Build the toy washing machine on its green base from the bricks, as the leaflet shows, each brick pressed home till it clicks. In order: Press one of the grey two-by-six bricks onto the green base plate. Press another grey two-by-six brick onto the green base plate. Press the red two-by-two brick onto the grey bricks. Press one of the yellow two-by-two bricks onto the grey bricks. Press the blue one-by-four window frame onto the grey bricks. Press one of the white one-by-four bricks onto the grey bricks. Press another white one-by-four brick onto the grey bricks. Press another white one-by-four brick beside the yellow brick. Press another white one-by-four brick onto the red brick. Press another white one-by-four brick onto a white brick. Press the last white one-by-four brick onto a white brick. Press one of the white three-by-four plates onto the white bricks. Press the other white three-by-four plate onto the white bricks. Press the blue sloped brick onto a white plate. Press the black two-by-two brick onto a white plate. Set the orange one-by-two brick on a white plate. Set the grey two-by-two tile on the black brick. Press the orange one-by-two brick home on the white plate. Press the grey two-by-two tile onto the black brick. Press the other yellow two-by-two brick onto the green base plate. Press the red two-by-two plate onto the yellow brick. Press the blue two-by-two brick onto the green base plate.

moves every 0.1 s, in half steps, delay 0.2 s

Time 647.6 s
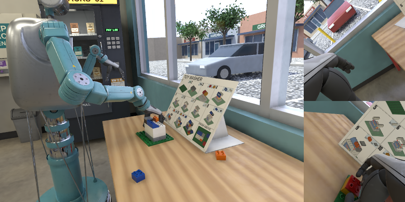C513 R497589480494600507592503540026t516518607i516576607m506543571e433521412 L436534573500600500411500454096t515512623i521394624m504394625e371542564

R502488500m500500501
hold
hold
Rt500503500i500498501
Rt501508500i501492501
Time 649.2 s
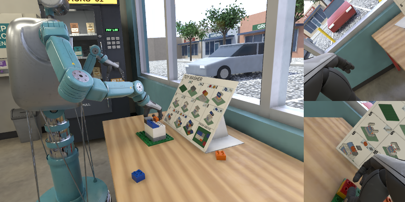C513 R497583480494600507592503540006t518531607i518560608m506543575e434519410 L436534573500600500411500454096t515512623i521394624m504394625e371542564

R500504500491498493500t499499501i499503501m500500501
R502508498486498485500
R500514498489498489500i500501501
R500516498
R500516500498500502500
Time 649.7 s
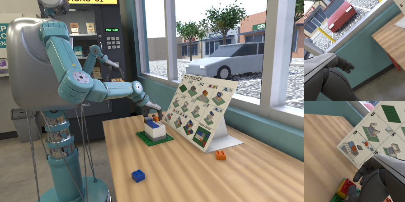C513 R498585479500600501591500542004t517533606i518560607m506544575e433521411 L436534573500600500411500454096t515512623i521394624m504394625e371542564

R500516500498500504500
R500520500497500506500
R498524500497500508500
Ri499503502
Rt501499502i499504503
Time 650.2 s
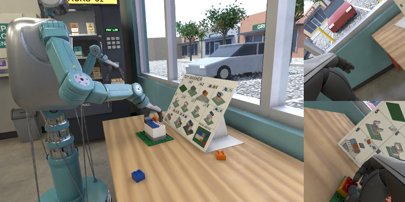C513 R498587479498600499591502542002t517533605i519559606m506544574e433522413 L436534573500600500411500454096t515512623i521394624m504394625e371542564

R494518499498500502500i499504504
R494514499498500500500t501499503i498505505
R496512498500500500500
R496508498500500498500t501498503i498506505
R496506498500500498500t501498503i498506505
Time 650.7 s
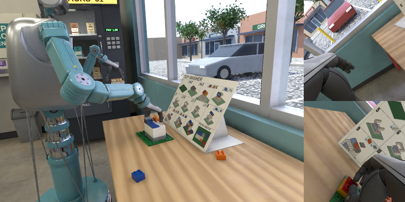C513 R498587479497600499591503542001t517534605i519558606m506543574e434522413 L436534573500600500411500454096t515512623i521394624m504394625e371542564

R496504498502500498500t501497503i498506505
R496502498i498506505
R498498498500500498500i498506504
R500490498
R500480500t500499500i500499499
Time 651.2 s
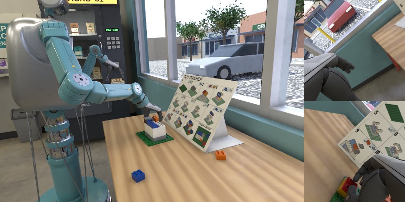C513 R497586479500600500591500542005t518533608i518561610m506543574e432522412 L436534573500600500411500454096t515512623i521394624m504394625e371542564

R500482500t499501498i501496496
hold
Ri501497498
hold
R500496500
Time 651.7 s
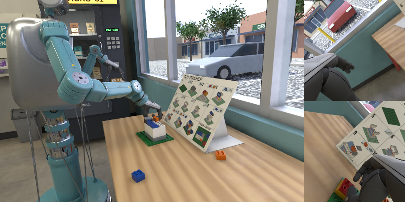C513 R498583479500600500591500542005t517533607i518562608m506543574e433520411 L436534573500600500411500454096t515512623i521394624m504394625e371542564

R500476500
R500452500
R500434500
R500428500
R500434500
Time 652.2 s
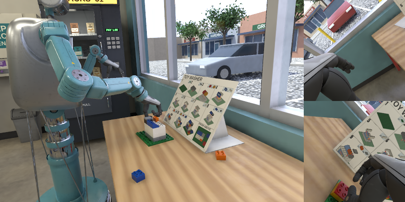C513 R498576479500600500591500542004t517533607i518561608m506543574e434518409 L436534573500600500411500454096t515512623i521394624m504394625e371542564

R498446500
R500468500
hold
hold
hold
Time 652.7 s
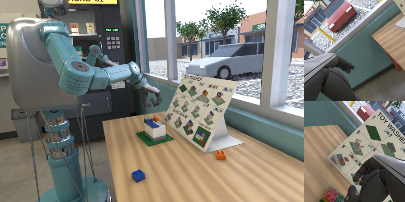C513 R497563479500600500591500542004t517533607i518561608m506543574e437512406 L436534573500600500411500454096t515512623i521394624m504394625e371542564

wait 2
Rt501497503i499505506m500500504
Rt500485514i498518515m499504521
Rt501468518i498534516m497525542
Rt499461513i502539509m498548545
Rt498471505i505527502m499558530
Rt497484499m501536512
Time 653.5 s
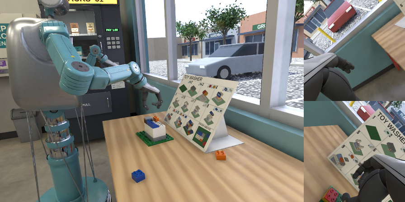C513 R498563479500600500591500542042t518513623i516586625m504553606e437512406 L436534573500600500411500454096t515512623i521394624m504394625e371542564

Rt498493498i503503499m500521500
Rm500508499
hold
Rm500503500
hold
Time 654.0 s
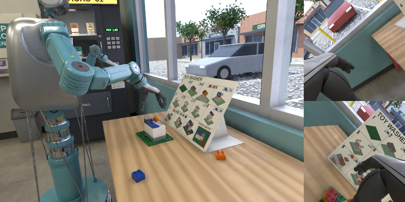C513 R498563479500600500591500542096t515488623i521602626m504606625e437512406 L436534573500600500411500454096t515512623i521394624m504394625e371542564

hold
R495498470t500512502i500497500m500494500e495466472
R489498439500498500500t500517502i500492500m500488500
R488498427500496500500t500517501i500492499m500488500
R488498427500496500500t500512500m500488500e494400448
R490496431500496500500t500512500i500494499m500488500
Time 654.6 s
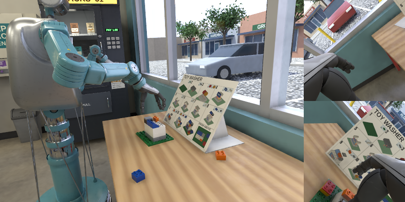C513 R496563469501600500590500543077t515503625i521593627m504596625e435501397 L436534573500600500411500454096t515512623i521394624m504394625e371542564

R490496445500496502500t500508500i500489500m500488500e503408475
R491498459500496502500t500507500i500487500m500488500e486458483
R491500461t500504500i500490500m500495500e466498484
R491502457m500495500
R492500451500498500500t500503500m500499500
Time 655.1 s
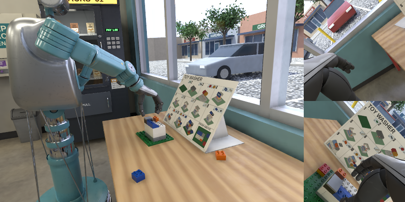C513 R494562456500600500589500546052t515514624i521581625m504581625e434483391 L436534573500600500411500454096t515512623i521394624m504394625e371542564

R490500429498496500500t501511498i500493499m500495499e423526481
R485500405498496500500t500502500i500498500m500499500e408534484
R482508395500496500500t500498500i500501500e408532490
R484520395500494500500e426534500
R484528399498494500500i500502500e437542509
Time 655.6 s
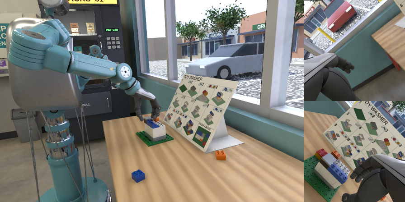C513 R490562434500600500588500548041t516520624i521575625m504577625e411491386 L436534573500600500411500454096t515512623i521394624m504394625e371542564

R485534401498494500500e447550516
R483538403498494500500e465538514
R483538403498494500500e481520508
R485538403498494500500
R485538405500494500500
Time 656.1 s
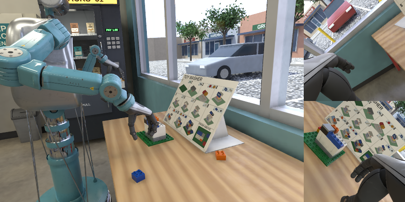C513 R486570410500600500585500552046t515516624i521577625m504577625e400500388 L436534573500600500411500454096t515512623i521394624m504394625e371542564

R486536411498494500500
R487534421498496500500
R491532441498496500500
R493528460
R498516480
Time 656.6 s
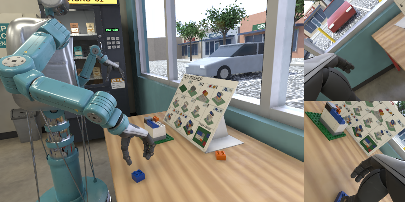C513 R482581386500600501583500556046t515516624i521577625m504577625e402507392 L436534573500600500411500454096t515512623i521394624m504394625e371542564

hold
hold
R500502500
R500514500
R500526502
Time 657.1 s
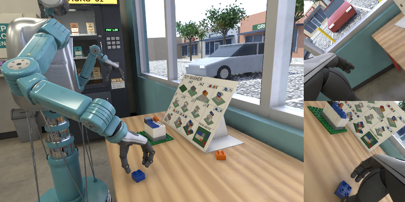C513 R482583383500600500582500557046t515516624i521577625m504577625e404508392 L436534573500600500411500454096t515512623i521394624m504394625e371542564

R502530502500498498500
R502528502
R500518500
hold
hold
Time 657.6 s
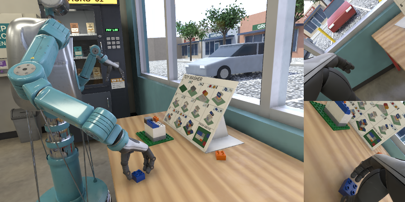C513 R482589384501600500582500558046t515516624i521577625m504577625e406512395 L436534573500600500411500454096t515512623i521394624m504394625e371542564

hold
Rt500506500i500495500m500494500
Rt500511500i500489500m500489500
Rt500512500i500488500m500488500
Rt500503500i500498500m500499500
Rt501514496i500492498m500496498
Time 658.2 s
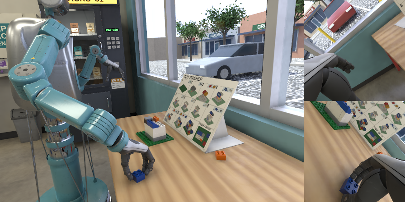C513 R482589384501600500582500558029t515524624i521569625m504569626e406512395 L436534573500600500411500454096t515512623i521394624m504394625e371542564

Rt502528490i499484494m500492496
Rt503534486i499478492m500488495
Rt503532487i499478492
R500484504t504533487i500476492m501487496
R501456508
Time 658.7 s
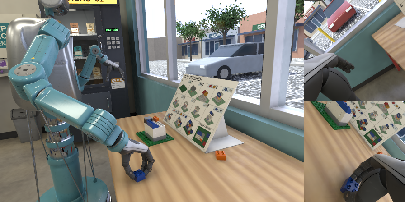C513 R482589384501600500582500558025t515528623i520568625m504569625e406512395 L436534573500600500411500454096t515512623i521394624m504394625e371542564

R501438528500502500500t503531487i500477492e467458476
R501436558500504500500t503529489i499480493m500489496
R499444583500504500500t503526491i498483495m500490497
R499454595502504500500t503524492i498485495m500491497e467480492
R499458599502506500500t502522493e476494499
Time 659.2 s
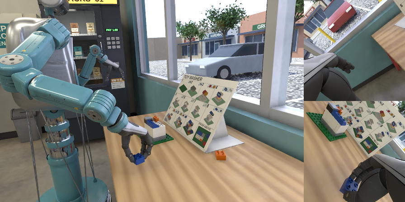C513 R482575395501600499583500556025t515527624i522567625m505568625e398502389 L436534573500600500411500454096t515512623i521394624m504394625e371542564

R499460599t502520494i499486496m500492497e481510506
R499460599502504500500e487522512
R499462601502506500500t502520494i500487496e499520510
R499466601500506502500e509516507
R499470601502504500500t502523492i500485495
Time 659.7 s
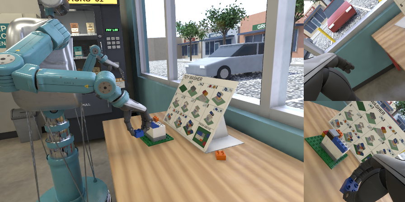C513 R482565418501600499585500552026t515527624i520568625m504568625e394503390 L436534573500600500411500454096t515512623i521394624m504394625e371542564

R500478603502504500500t503525492i499484495m500491497
R500488605502506500500t503526491
R500494607502506500500i499483495
R500498607502504500500
R500502605500504500500
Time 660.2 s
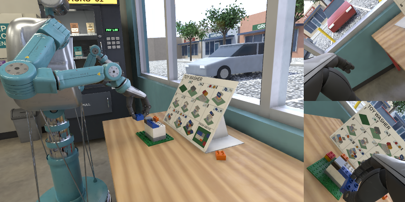C513 R482560446501600499588500548026t515527624i521567625m504568625e399510394 L436534573500600500411500454096t515512623i521394624m504394625e371542564

R500510603500506500500
R500530589
R501560558502504500500
R499582530502504502500t502524492i500484495
R499590510
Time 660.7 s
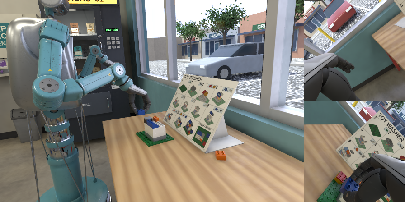C513 R482566473501600499590500544026t516527624i521568625m504568625e412526408 L436534573500600500411500454096t515512623i521394624m504394625e371542564

R498582502
R498566500
R500542498500502498500
hold
hold
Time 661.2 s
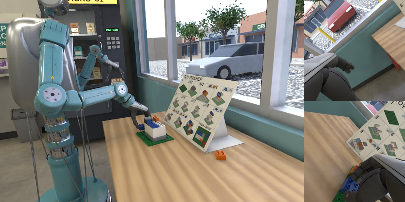C513 R482584474500600500590500543026t515527624i521567625m504568625e408531413 L436534573500600500411500454096t515512623i521394624m504394625e371542564

R500500500
hold
R502502498
R503502492504498502500
R503504490
R501506494
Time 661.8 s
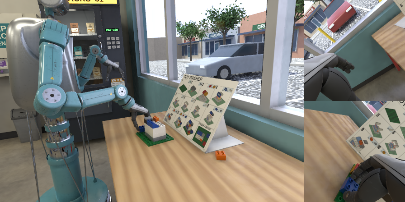C513 R482586473500600501591499542026t515527624i521567625m504568625e407531413 L436534573500600500411500454096t515512623i521394624m504394625e371542564

R500506500
R500506502500498500500
R500504500
hold
hold
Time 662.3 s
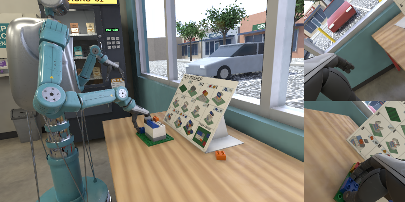C513 R482587473500600502590499543026t515527624i521567625m504568625e408530412 L436534573500600500411500454096t515512623i521394624m504394625e371542564

R500508500
R500512500
R500516500m500492498
R500520500
R500518500
R500522498
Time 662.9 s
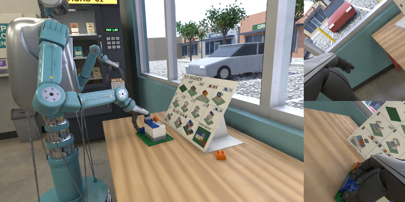C513 R482588473500600502590499543026t515526624i521567625m504567625e407530413 L436534573500600500411500454096t515512623i521394624m504394625e371542564

hold
Rt502527491i499485495m500492497
Rt503528490i499484495
hold
Rt502522493i500488496m501494498
R498518498t501508499i500496499m500498500
R498514498t500499500i500501500m500501500
R498510498t500499500i500501500m500501500
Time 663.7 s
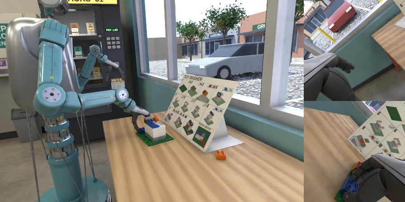C513 R483588473500600502590499544026t515525624i521566624m504566624e408531413 L436534573500600500411500454096t515512623i521394624m504394625e371542564

R498508498t500498500i500502500m500502500
R498504498t500497500i500502500m500502500
R498500498t500494500i500506500m500507500
Rt500491501i500510501m500510500
R500494500m500511501
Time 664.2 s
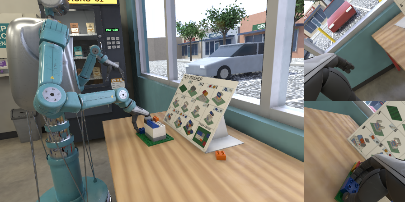C513 R482588473500600502590500543031t515523623i521569625m504569625e408530413 L436534573500600500411500454096t515512623i521394624m504394625e371542564

R500468500t500496501i500505501m500507501
R502440500t500499500
R500416500t500501500i500499500m500499500
R500402500m500498500
R498398498
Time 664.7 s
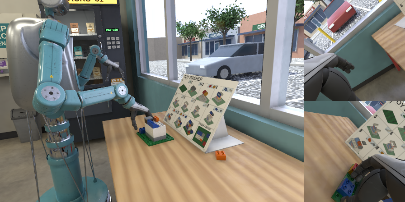C513 R482580473500600502590499543049t515516624i521578626m504580626e409528409 L436534573500600500411500454096t515512623i521394624m504394625e371542564

R495400491m500498500
R486412463
R475428438
R470444429
R470456433
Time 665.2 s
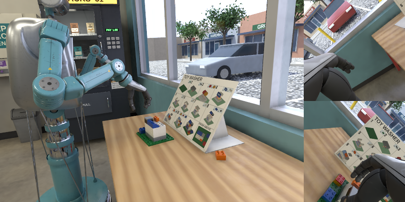C513 R480554467500600502590499543046t515516624i521578626m504577625e410518400 L437534573500600500411500454096t515512623i521394624m504394625e371542564

R475466442
R483476456
R491488475
hold
hold
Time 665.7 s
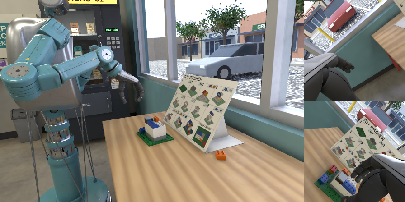C513 R474544453500600502590499543046t515516624i521578626m504577625e398511394 L436534573500600500411500454096t515512623i521394624m504394625e371542564

hold
hold
hold
R500500500
hold
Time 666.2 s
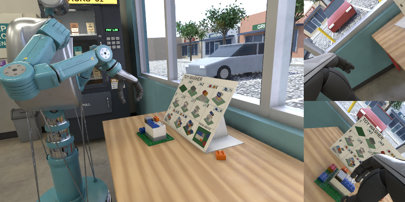C513 R474544452500600502590499543046t515516624i521578626m504577625e398511394 L436534573500600500411500454096t515512623i521394624m504394625e371542564

hold
hold
hold
hold
hold
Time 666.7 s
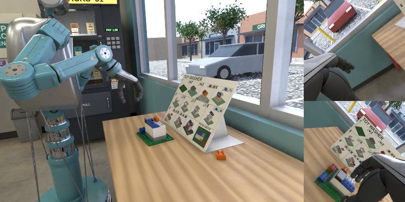C513 R474544452500600502590499543046t515516624i521578626m504577625e398511394 L436534573500600500411500454096t515512623i521394624m504394625e371542564

done
